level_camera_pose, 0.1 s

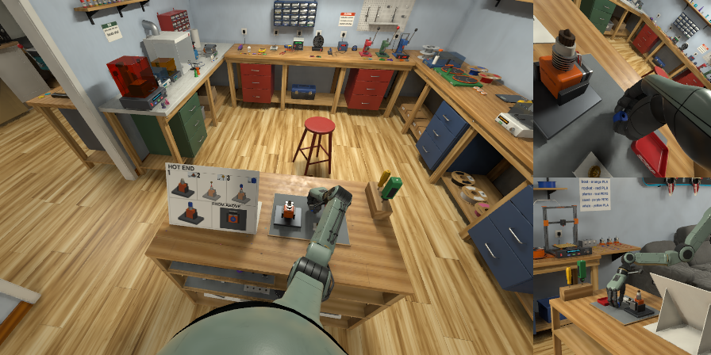R 233 832 612, 0 100 0, -17 0 98, 15, tips 19 40 148, 31 74 150, 8 74 149, -14 51 67. Base. Camera 865, 0 71 70, 100 0 0
R558708403500600500483500598015t500500500i500500500m500500500r500500500 B500500500

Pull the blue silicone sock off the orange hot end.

R558708403500600500483500598001t503526490i498487495m499489495
